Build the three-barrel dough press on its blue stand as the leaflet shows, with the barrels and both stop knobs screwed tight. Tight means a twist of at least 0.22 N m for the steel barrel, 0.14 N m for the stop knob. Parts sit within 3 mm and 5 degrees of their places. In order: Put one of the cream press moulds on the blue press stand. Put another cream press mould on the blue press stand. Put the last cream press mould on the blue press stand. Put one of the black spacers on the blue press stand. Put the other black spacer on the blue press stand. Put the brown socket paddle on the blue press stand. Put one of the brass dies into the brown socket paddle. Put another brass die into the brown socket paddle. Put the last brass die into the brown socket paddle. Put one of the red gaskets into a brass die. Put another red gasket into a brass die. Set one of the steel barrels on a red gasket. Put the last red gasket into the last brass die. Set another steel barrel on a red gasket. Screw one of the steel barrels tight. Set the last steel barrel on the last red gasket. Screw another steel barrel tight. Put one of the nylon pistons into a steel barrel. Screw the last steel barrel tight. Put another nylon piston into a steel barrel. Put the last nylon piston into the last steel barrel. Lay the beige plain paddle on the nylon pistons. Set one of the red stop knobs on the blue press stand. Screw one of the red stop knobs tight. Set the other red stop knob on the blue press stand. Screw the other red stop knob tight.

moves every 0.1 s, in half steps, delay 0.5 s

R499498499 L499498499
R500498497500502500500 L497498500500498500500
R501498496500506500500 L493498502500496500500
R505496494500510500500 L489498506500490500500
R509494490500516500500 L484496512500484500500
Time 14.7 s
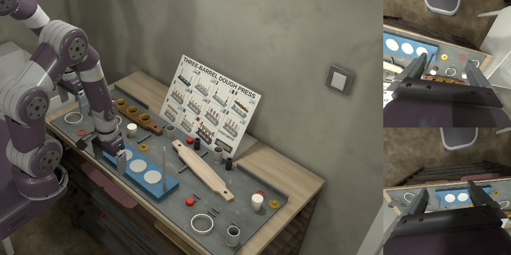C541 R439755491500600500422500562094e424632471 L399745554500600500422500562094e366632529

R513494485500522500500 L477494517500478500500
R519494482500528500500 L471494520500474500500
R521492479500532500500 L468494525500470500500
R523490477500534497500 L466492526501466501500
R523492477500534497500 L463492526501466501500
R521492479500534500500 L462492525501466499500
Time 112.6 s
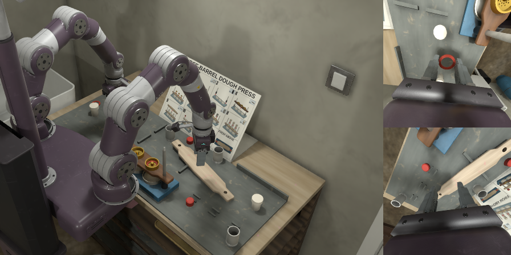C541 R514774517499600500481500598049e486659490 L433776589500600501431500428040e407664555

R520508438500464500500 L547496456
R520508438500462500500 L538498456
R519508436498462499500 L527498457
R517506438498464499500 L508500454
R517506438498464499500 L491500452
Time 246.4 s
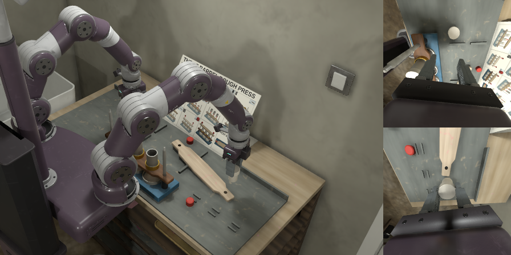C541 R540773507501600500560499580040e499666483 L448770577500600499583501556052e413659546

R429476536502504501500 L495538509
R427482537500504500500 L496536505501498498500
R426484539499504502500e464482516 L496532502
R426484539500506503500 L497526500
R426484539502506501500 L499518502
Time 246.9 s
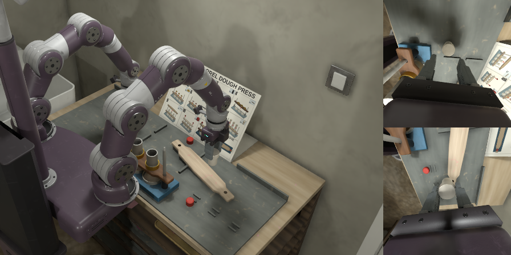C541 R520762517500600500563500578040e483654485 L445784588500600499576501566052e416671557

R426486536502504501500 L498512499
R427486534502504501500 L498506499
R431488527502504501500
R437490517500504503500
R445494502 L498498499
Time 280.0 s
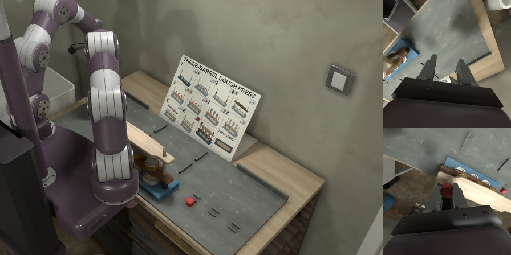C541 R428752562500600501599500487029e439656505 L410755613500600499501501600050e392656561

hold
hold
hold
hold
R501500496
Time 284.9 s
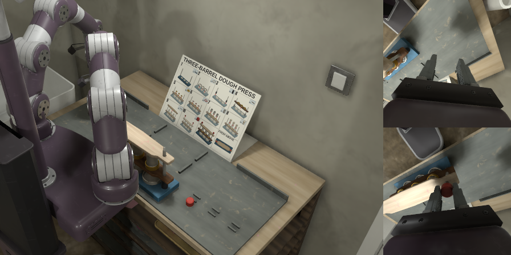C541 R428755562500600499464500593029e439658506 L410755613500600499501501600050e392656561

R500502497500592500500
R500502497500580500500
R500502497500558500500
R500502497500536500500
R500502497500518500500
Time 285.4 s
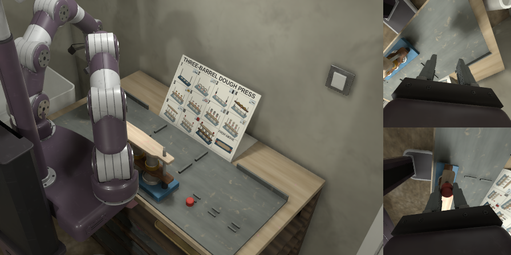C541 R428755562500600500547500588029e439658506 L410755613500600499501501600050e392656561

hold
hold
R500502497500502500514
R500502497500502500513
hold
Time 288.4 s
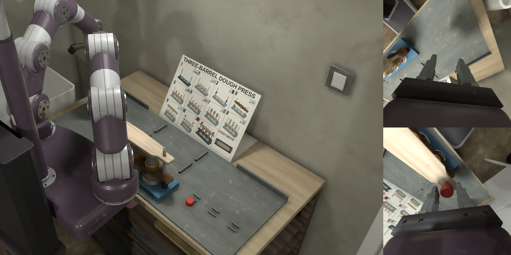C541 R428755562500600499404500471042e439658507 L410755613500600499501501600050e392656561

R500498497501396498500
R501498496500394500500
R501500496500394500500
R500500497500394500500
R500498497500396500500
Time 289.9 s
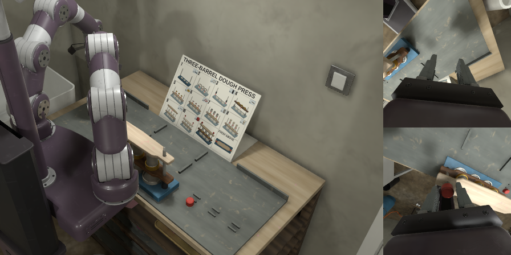C541 R428755562500600500599500488042e439658506 L410755613500600499501501600050e392656561

hold
R500498497500504500500
R500498497500512500500
R500498497502526501500
R500498497502548501500
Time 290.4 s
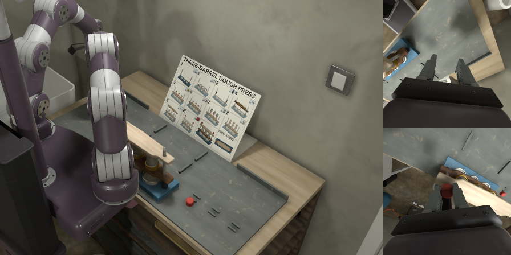C541 R428755563500600500600500491029e439658506 L410756613500600499501501600050e392656561

R500498497500568500500
R500498497500586500500
R500498497500596500500
R500498497500600500500
R500498497500600500500
R500498497500600500500
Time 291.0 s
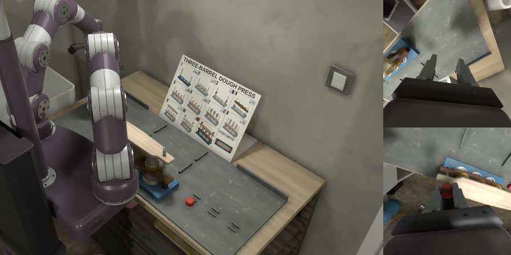C541 R428755563500600500593500463029e439658506 L410755613500600499501501600050e392656561

R500498497500600500500
R500498497500602500500
R500498497500602500500
R500498497500600500500
R500498497500600500500
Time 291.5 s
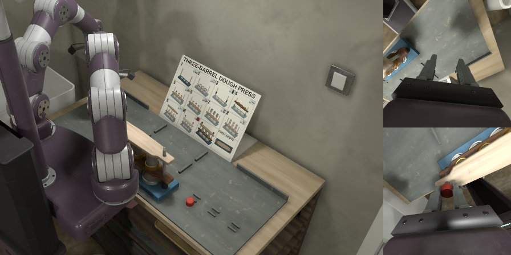C541 R428755563500600500528500404029e439658506 L410755613500600499501501600050e392656561

R500498497500600500500
R500498497500600500500
R500498497500602500500
R500498497500602500500
R500498497500600500500
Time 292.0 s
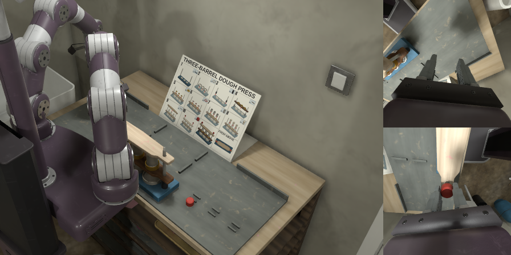C541 R428755562500600500446500416029e439658506 L410755613500600499501501600050e392656561

R500498497500600500500
R500498497500600500500
R500498497500600500500
R500498497500602500500
R500498497500602500500
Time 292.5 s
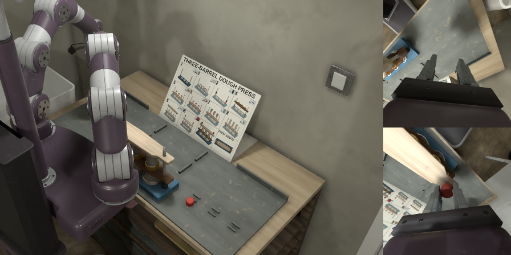C541 R428755562500600500400500496029e439658506 L410755613500600499501501600050e392656561

R500498497500600500500
R500498497500600500500
R500498497500600500500
R500498497500600500500
R500498497500602500500
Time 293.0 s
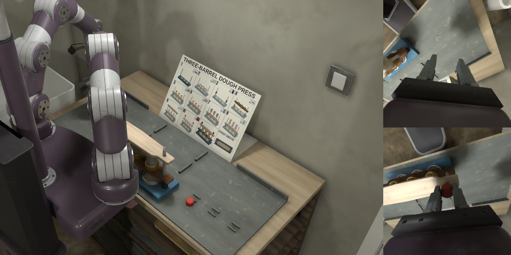C541 R428755562500600500439500579029e439658507 L410755613500600499501501600050e392656561

R500498497500600500500
R500498497500590500500
R500498497500578500500
R500498497500558500500
R500498497500536500500
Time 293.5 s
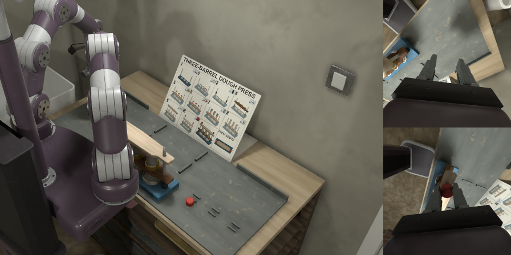C541 R428755563500600500529500596029e439658506 L410755613500600499501501600050e392656561

R500498497500518500500
hold
hold
R500498497500500500515
R500498497500500500513
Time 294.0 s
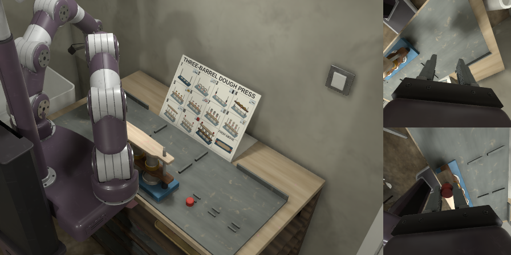C541 R428755563500600500588500548029e439658506 L410755613500600499501501600050e392656561

hold
hold
R501498496500498500500
R501498496500486500500
R500498497500468500500
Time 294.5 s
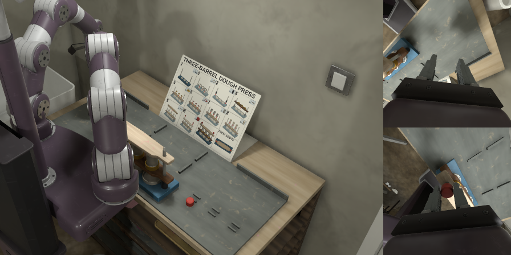C541 R428755563500600500591500541044e439658506 L410755613500600499501501600050e392656561

R500498497500442500500
R500498497500420500500
R500498497500404500500
R500498497500398500500
R500498497500394500500
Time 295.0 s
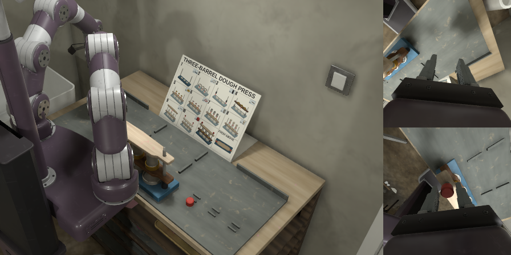C541 R428755562500600500588500548042e439658506 L410755613500600499501501600050e392656561

R500500497500394500500
R500498497499394502500
R501498496499394502500
R503498497500394500500
R503498497500396500500
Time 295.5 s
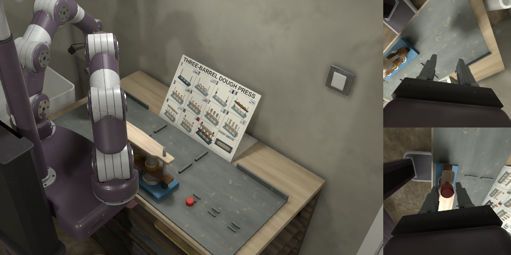C541 R428755563500600500534500594042e439658506 L410755613500600499501501600050e392656561

R500498497500396500500
R500498497500394500500
R500498497500394500500
R500498497500394500500
R500498497500394500500
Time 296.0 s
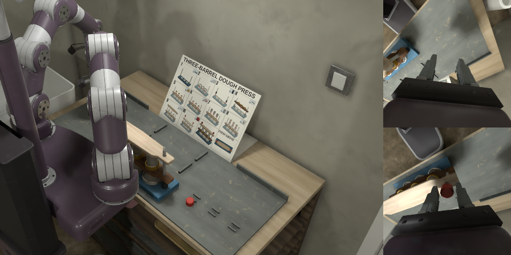C541 R428755562500600500431500572042e439658507 L410756613500600499501501600050e392656561

R500498497500394500500
R503498497500394500500
R501498496500394500500
R500498497500394500500
R500498497500394500500
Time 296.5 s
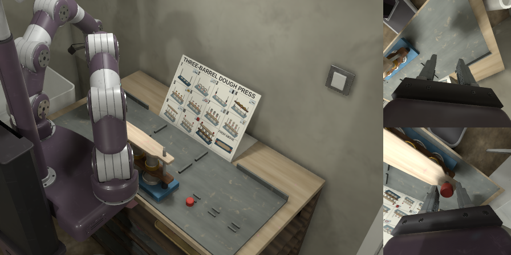C541 R428755563500600499402500481042e439658507 L410755613500600499501501600050e392656561

R500498497502396501500
R500498497502396501500
R500498497500394500500
R500498497500394500500
R500498497500394500500
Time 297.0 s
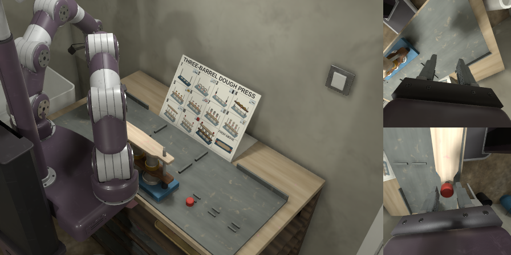C541 R428755562500600499454500411042e439658507 L410755613500600499501501600050e392656561

R503498497501396498500
R501498496502400501500
R500498497502410501500
R500498497500432500500
R500498497500456500500
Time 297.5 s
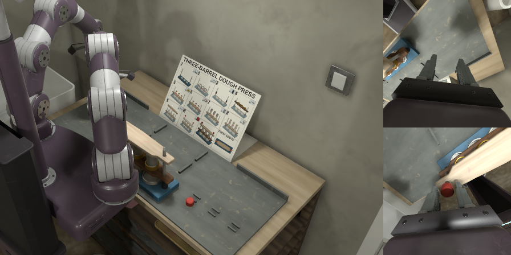C541 R428755563500600500550500413042e439658507 L410755613500600499501501600050e392656561

R500498497500480500500
hold
hold
R501498498502500501483
hold
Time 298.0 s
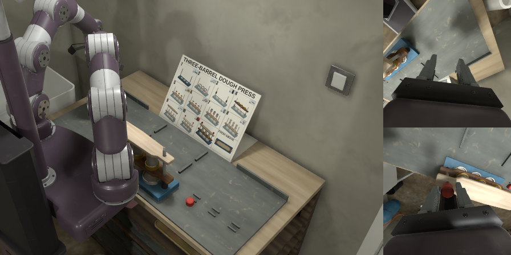C541 R428755562500600500599500485042e439658506 L410755613500600499501501600050e392656561

hold
hold
R500498497500502500500
R500500497500512500500
R500500497500526500500
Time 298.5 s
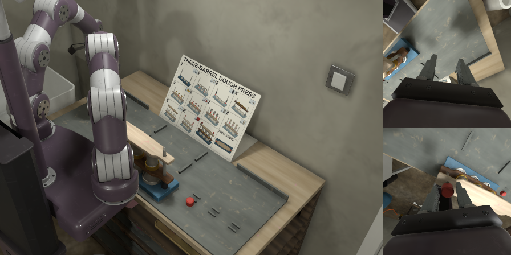C541 R428755563500600500600500490029e439658506 L410755613500600499501501600050e392656561

R500500497500548500500
R500500497500570500500
R500500497500586500500
R500500497500594500500
R500500497500600500500
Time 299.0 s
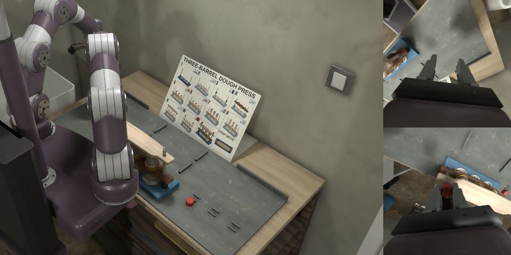C541 R428755563500600500599500484029e439658506 L410755613500600499501501600050e392656561

R500500497500600500500
R500500497500600500500
R500500497500602500500
R500500497500602500500
R500500497500600500500
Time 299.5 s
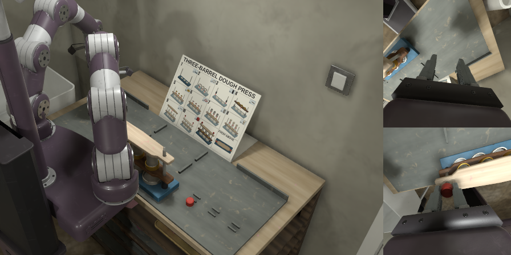C541 R428755563500600500562500421029e439658506 L410755613500600499501501600050e392656561

R500500497500600500500
R498500499500600500500
R498500499500600500500
R498500499500600500500
R498500499500602500500
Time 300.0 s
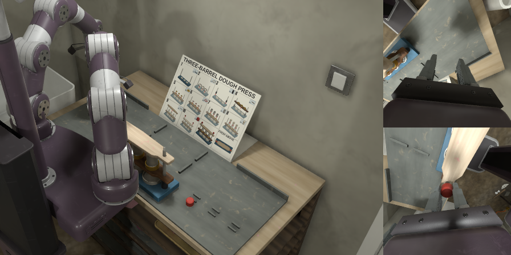C541 R428755562500600500462500407029e439658506 L410755613500600499501501600050e392656561

R498500499500602500500
R498500499502600501500
R498500499502600501500
R500500497500600500500
R501500498502600501500
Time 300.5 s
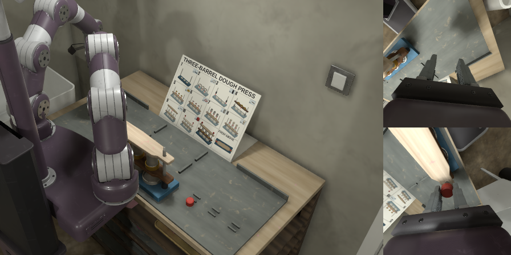C541 R428755562501600500405500468029e439658506 L410755613500600499501501600050e392656561

R501500498502602501500
R501500498500602500500
R501500498500600500500
R500500497501600498500
R500500497501600498500
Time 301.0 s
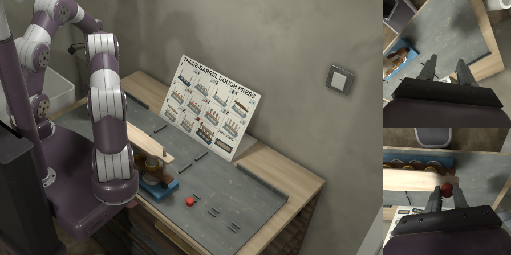C541 R428755562500600500425500566029e439658506 L410755613500600499501501600050e392656561

R500500497500600500500
R500498497500602500500
R500498497500600500500
R500498497500590500500
R500498497500578500500
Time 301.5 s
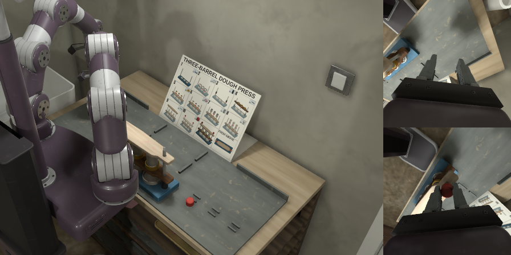C541 R428755562500600500501500600029e439658507 L410755613500600499501501600050e392656561

R500498497500558500500
R500498497500536500500
R500498497500518500500
hold
hold
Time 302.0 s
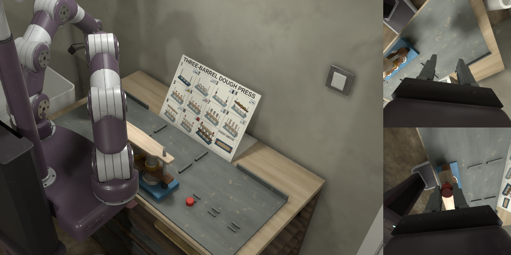C541 R428755563500600500579500562029e439658507 L410755613500600499501501600050e392656561

R500498497500500500514
R500498497500500500513
hold
hold
R501500496500498500500
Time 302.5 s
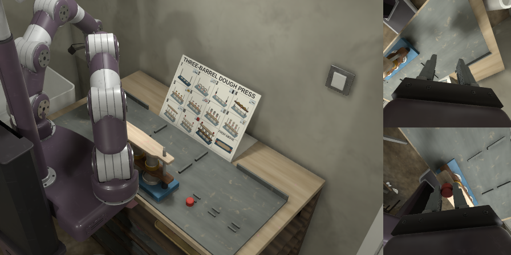C541 R428755563500600500591500541029e439658507 L410755613500600499501501600050e392656561

R501500496500486500500
R500498497502468501500
R500498497502442501500
R501498496501420498500
R501498496501404498500
R500498497500396500500
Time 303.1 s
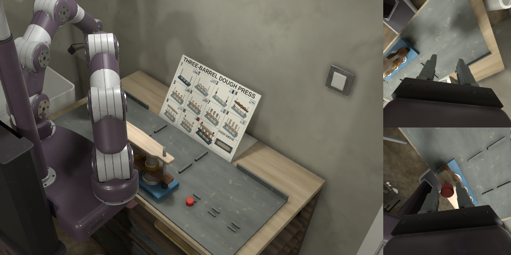C541 R428756563500600500590500543042e439658507 L410755613500600499501501600050e392656561

R500498497500396500500
R500498497500396500500
R500498497500394500500
R500498497500394500500
R500498497500394500500
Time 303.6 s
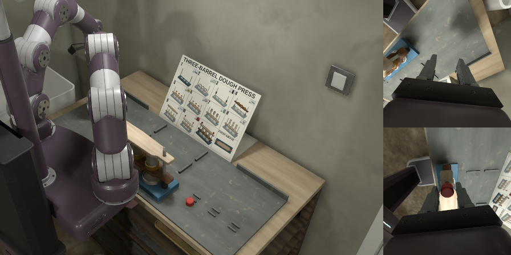C541 R428756562500600500543500590042e439658506 L410755613500600499501501600050e392656561

R501498498500394500500
R501498498500394500500
R501498496500394500500
R501498496500394500500
R500498497500396500500
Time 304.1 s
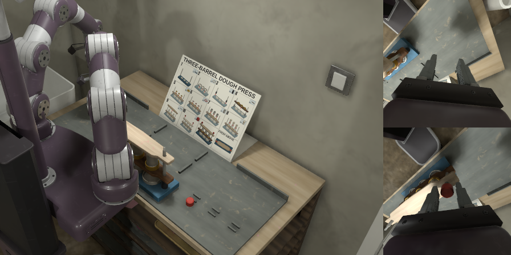C541 R428755562500600500456500590042e439658506 L410755613500600499501501600050e392656561

R500498497500396500500
R500498497500394500500
R501498498500394500500
R501500498501394498500
R501500496501394498500
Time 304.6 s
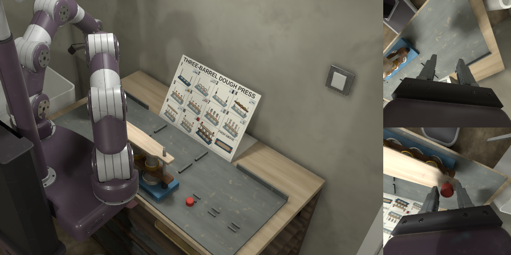C541 R428755562500600500400500501042e439658506 L410755613500600499501501600050e392656561

R501498496500394500500
R500498497500394500500
R500498497500394500500
R500498497500396500500
R500498497500396500500
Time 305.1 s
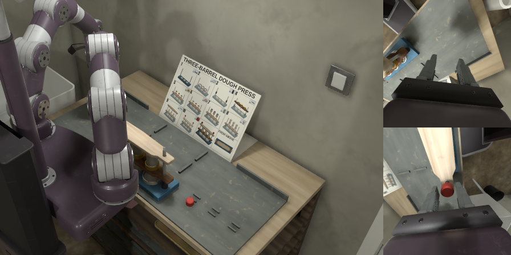C541 R428755563500600500437500422042e439658507 L410755613500600499501501600050e392656561

R500498497500394500500
R500498497502394501500
R500498497502400501500
R501498496500410500500
R501498496500432500500
